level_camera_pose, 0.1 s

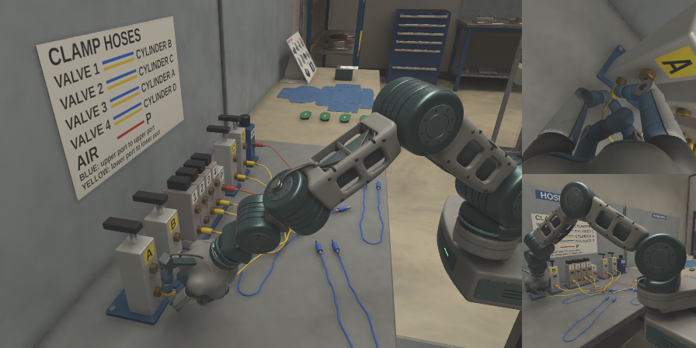R -162 548 544, -59 78 20, 33 0 95, 3, tips 0 -10 158, 24 0 157, 0 12 158, 23 0 99. Base. Camera 606, 0 46 89, 100 1 0
R460637386441578520533500595003t500500500i500500500m500500500r500500500 B500500500

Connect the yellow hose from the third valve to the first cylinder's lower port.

R458637387440578521533500594000t500510495m500485492
